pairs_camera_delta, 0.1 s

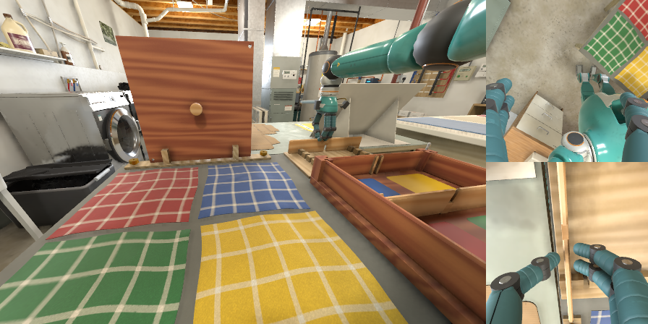R 304 -101 637, 0 91 42, 16 41 -90, 16, tips 0 -17 145, 12 16 146, -12 16 146. L -361 -189 -243, 0 91 42, 70 -30 65, 126, tips 0 75 145, 12 -74 147, -12 -74 147. Base. Head -46 25. Camera 252, 0 -91 -42

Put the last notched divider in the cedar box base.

R: position x=+0 y=+5 z=+2 grip=+1 thumb thumb_x=+0 thumb_y=+0 thumb_z=+0 index index_x=+0 index_y=+0 index_z=+0 middle middle_x=+0 middle_y=+0 middle_z=+0 | L: position x=+0 y=+0 z=+0 | base forward=+0 left=+0 turn_left=+0.0 | head pan=+0.1 tilt=+0.0
